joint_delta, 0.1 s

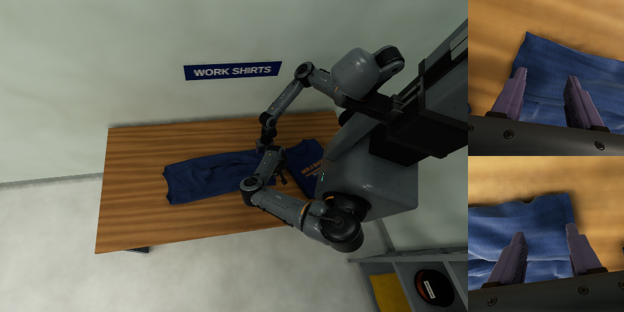R joints 59 46 -110 102 -50 -29 13, 320 -242 59, 0 0 -100, -81 -59 0, 49. L joints 53 -9 -113 82 -68 -33 128, 215 -94 62, 0 0 -100, 81 59 0, 47. Torso joints 607. Base. Camera 335 458 1271, 10 -44 -89, -93 -37 8

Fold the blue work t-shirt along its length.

R499499500498503500498500 L493495496490507497495500
